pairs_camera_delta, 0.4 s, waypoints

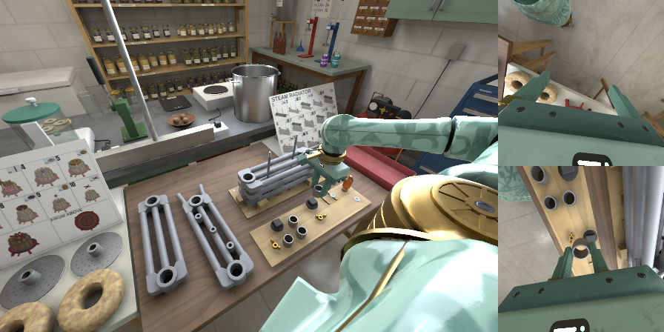R 224 72 616, -1 77 64, -45 -58 68, 32. L -435 363 20, 1 76 65, -69 47 -55, 110. Base. Head -46 40. Camera 579, 0 -76 -65

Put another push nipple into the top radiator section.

R: position x=+17 y=-125 z=+95 rotation rx=+0.2 ry=+0.1 rz=-0.2 grip=-31 | L: position x=+0 y=+0 z=+0 | base forward=+0 left=+0 turn_left=+0.0
